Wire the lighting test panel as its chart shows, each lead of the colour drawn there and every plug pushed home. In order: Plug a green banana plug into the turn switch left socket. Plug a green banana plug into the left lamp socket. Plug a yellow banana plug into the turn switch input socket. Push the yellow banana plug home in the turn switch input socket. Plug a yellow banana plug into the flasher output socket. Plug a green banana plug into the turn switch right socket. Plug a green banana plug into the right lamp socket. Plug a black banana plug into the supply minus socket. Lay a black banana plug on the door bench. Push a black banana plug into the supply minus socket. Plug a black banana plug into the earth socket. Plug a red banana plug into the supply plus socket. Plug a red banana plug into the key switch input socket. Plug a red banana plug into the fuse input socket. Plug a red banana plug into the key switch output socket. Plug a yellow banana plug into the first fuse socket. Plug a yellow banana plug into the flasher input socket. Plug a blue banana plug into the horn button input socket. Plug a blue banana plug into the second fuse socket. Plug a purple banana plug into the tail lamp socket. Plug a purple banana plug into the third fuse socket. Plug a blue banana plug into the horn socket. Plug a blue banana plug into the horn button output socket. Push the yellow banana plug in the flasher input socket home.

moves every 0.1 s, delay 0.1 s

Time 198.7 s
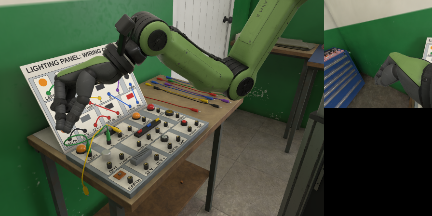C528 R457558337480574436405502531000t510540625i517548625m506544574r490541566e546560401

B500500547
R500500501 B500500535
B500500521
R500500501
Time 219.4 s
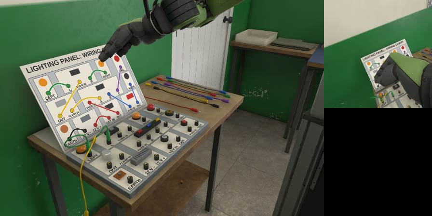C528 R462546404429566473467504594000t513543624i517551625m506545563r490543556e531525460

hold
hold
R500505499e500506500
R501514499e500514500
R501521500e500521500
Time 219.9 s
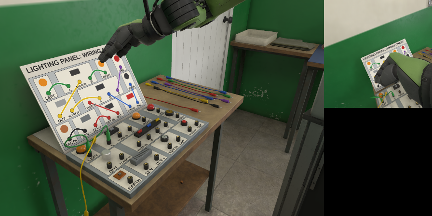C528 R462547404429565473467504594000t513543624i517551625m506545563r490543556e531526460

R500523500e500523500
R500521499e500522499
R500514499e500516499
hold
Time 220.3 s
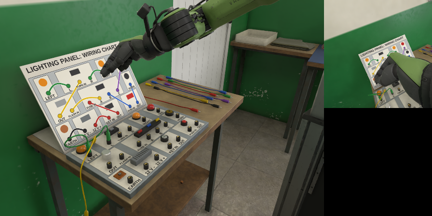C528 R462556404429566473467504594000t513543624i517551625m506545563r490543556e531535460

hold
hold
hold
hold
B500500502
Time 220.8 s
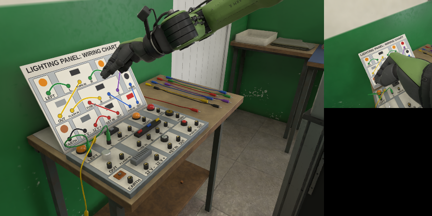C528 R462557404429565473467504594000t513543624i517551625m506545563r490543556e531537460

B500500512
B500500529
B500500546
R499500497 B500500559
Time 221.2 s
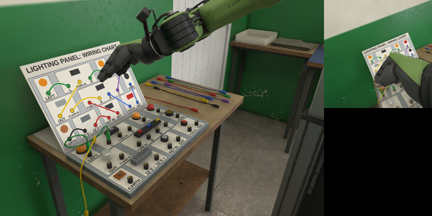C528 R461557396431565469462504592000t513543624i517551625m506545563r490543556e528537457

B500500566
R500500499500500500500 B500500567
R501500500 B500500562
B500500552
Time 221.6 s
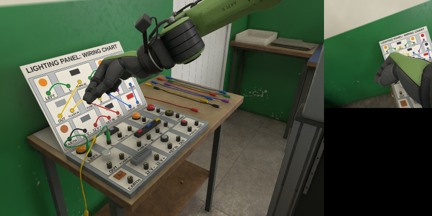C528 R461557365438566456445504583000t513543624i517551625m506545563r490543556e516537438

B500500538
R500500501 B500500521
hold
R500500502
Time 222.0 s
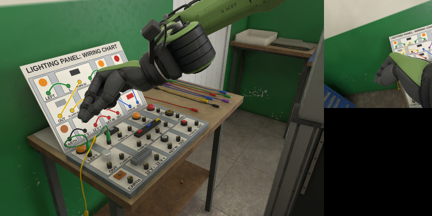C528 R463557349443566451437504578000t513543624i517551625m506545563r490543556e510537426

hold
hold
hold
R497503499501499500500
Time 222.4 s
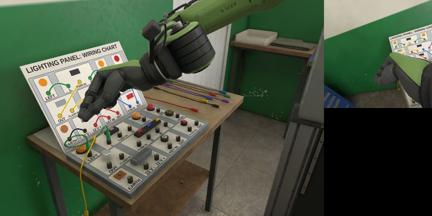C528 R463557350443565451437504578000t513543624i517551625m506545563r490543556e510536426

R493506500503497501500t505524489
R486512500506493501500t504517493i503482492m500500502r500500502
R480517500508490502500t503505498i501495497m500500506r500499505
R475520500510487502500t502494500i499506500m500499510r500499505
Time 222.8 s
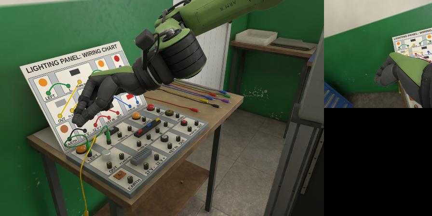C528 R459561350445568451432498573000t514543624i517551626m506545564r490542557e509534427

R473522501511485502500i499504500m500499508r500499506
R472522502510484501500t501492500i499507500m500500505r500499505
R473522502510484501500t500494501m500500502r500499504
R474521504510484500500t500495501i499505500
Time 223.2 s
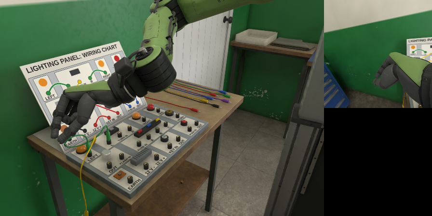C528 R448570350454574451418486555000t515536624i516557625m506544573r490541564e506524431

R476520506509484500500t500496500i499505500
R478519507508484499500t500496500
R479517508508484499500i500503500
R481515509508484499500t500497500i500503500
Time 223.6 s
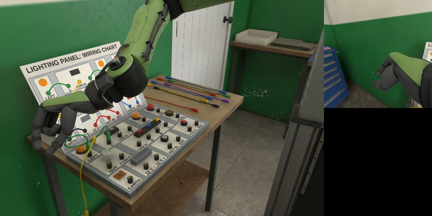C528 R438579352467581451407481532007t515531624i515563625m506544574r490540566e503516431

R483512510508484498500i500502500
R484511512507484498500t500499500
R485510513506485497500
R487509514506485497500
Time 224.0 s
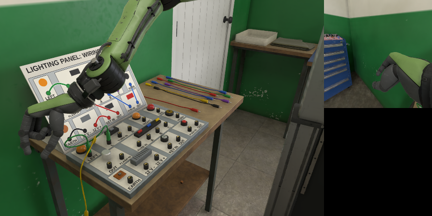C528 R431585356480587454402482507010t515529624i515564625m506544574r490540566e501509430

R489507516506485497500
R491505518505485497500
R493503520504485497500
R495503523504486496500
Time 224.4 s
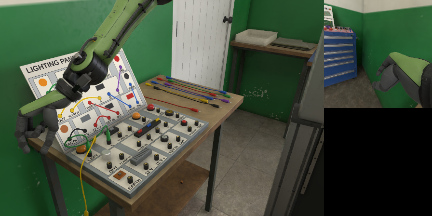C528 R428588363494591458402486484010t515529624i515564625m506544574r490540566e499505428

R496502524505486496500
R498501526505486495500
R501500527504487495500
R504498531503487495500
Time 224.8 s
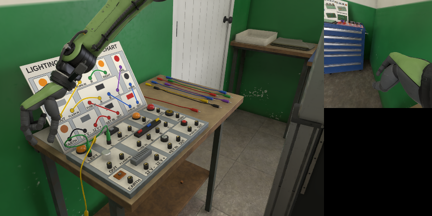C528 R427589374508593465407494463010t515529624i515564625m506544574r490540566e498503427

R507498535503487495500
R510498539502488495500
R513499542501489495500
R516503545500491496500
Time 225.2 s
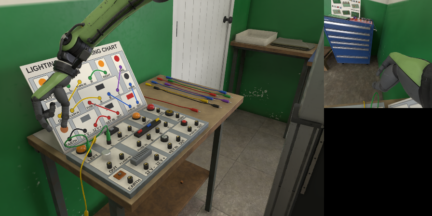C528 R431589390521593470416502446010t515529624i515565625m506544574r490540566e499503428

R519507545498493498500
R521514539496496500500
R520520531496499502500
R517522522496501503500
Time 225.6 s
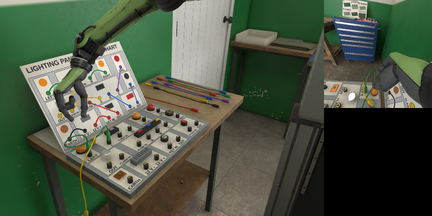C528 R440593408525592469420501439010t515529624i515565625m506544574r490540566e503510434

R513520515497502503500
R508515509498502502500
R505509505499502502500
R502504502
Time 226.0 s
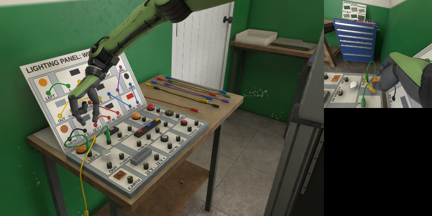C528 R444601414521591465419496442010t515529624i515565625m506544574r490540566e509518439

hold
hold
R501503499501500501500
R501506499502500502500
R502511499504500503500
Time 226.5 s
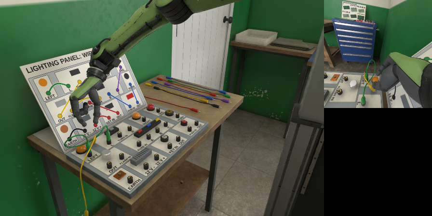C528 R445602414519592465419495442010t515529624i515565625m506544574r490540566e510519439

R502514498505500504500
R502516498506500505500
R502515498506501505500
R502514498505501504500
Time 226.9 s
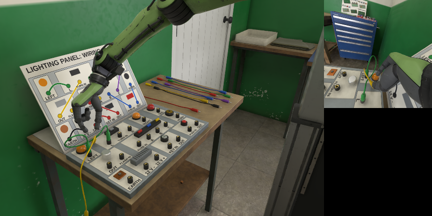C528 R445608413514595471419494442010t515529624i515565625m506544574r490540566e511520440

R503512498504500504500
R502511498504500503500
R502509497504501503500
R502508498503501503500
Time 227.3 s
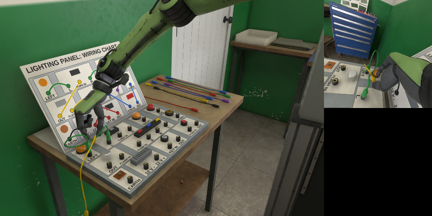C528 R446614413509597477419494442010t515529624i515565625m506544574r490540566e512521441

R502506498502501502500
R502504499
R501503500501500501500
hold
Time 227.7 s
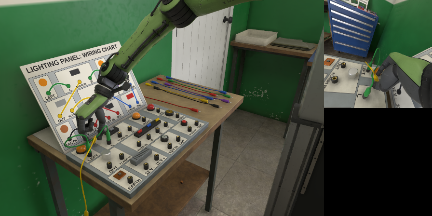C528 R446617412506598481418494442010t515529624i515565625m506544574r490540566e513522441

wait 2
R500499500
Rt500504500i500497500
Rt500505500
Rt500505500i500496500
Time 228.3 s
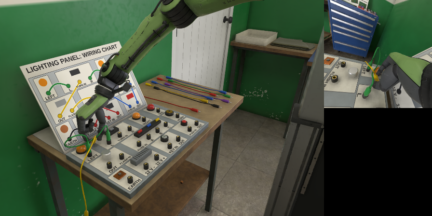C528 R446617412506598481419494442008t515531624i515563625m506544574r490540566e513522441

Rt500504500i500496500
Rt500504500i500496500
Rt500504500i501496500
Rt500503499i500497499
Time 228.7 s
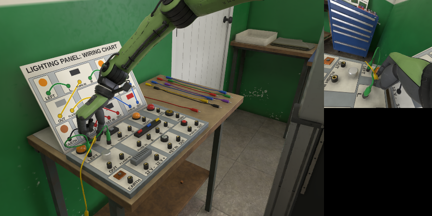C528 R446617412506598481419494442002t515535625i516560626m506544574r490540566e513522441

Rt500507497i501493497m500500497r500500498
Rt501510496i501491496r500500497
Ri501492497m500500497
Ri501491497m500500497r500500497
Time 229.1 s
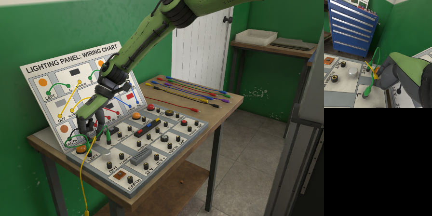C528 R446617412506598481419494442001t515536624i516559625m507544572r490540563e513522441

Rm500500497r500500497
Rm500500497
Rm500500497r500500497
hold
Rm500500497r500501497
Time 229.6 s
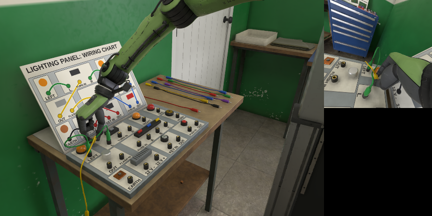C528 R446617412506598481419494442001t515536624i516559625m507544567r490541559e513522441

hold
Rm500500497
Rr500501499
R500499500t501511497i502489497m500501498
R499498500t502515495i503485495r499501499
R499496500499500499500t502516494i503484494
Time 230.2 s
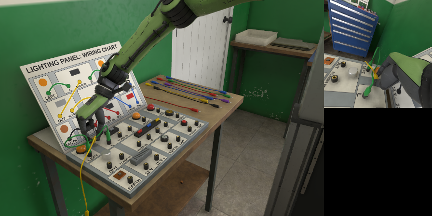C528 R446617412506598481419494442001t515536624i516559625m507545563r490542556e513522441

R500493501498499498500
R500490501498498497500r500501500
R499487501496499496500
R497485502494500496500
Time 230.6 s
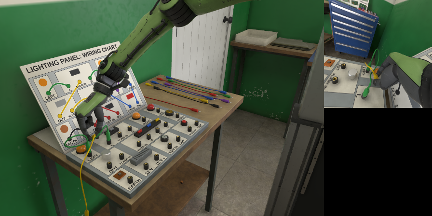C528 R446614413509597479419495441000t515536624i517559625m507545563r489543556e512521441

R496484503491502496500
R495483504489504496500
R497485504488505496500
R498487504488505496500
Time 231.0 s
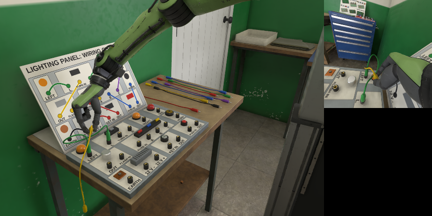C528 R444607414514593467417493444000t515536624i516559625m507545563r489543556e512521440

R500489503487506496500
R501490502487506496500
R503491501487505496500
R506491498487503495500
